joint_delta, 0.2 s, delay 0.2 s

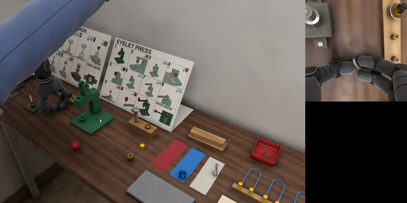R joints 111 -3 -122 112 -49 -6 -152, 606 216 14, 19 14 -97, 98 -11 17, 4, tips 0 -14 158, 15 13 160, -15 13 160. Torso joints 633. Base. Camera 103 -750 763, 63 51 -58, 63 -78 0

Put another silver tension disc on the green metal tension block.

R500500501500498506501533t500481502i500519500m500519500 B500500500
